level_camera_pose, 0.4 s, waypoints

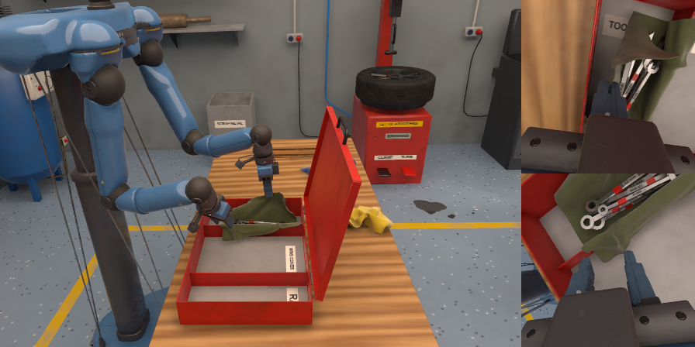R -150 731 1095, 20 83 51, 89 6 -45, 40. L 0 715 1240, 8 100 -4, -3 -4 -100, 2. Base. Camera 834, -2 45 89, 100 4 0
R462683524520583551589506455040 L500679560508600496497496400002 B500500500

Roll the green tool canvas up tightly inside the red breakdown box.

R459680528524588542572513431057 L500679560509600495497496400001
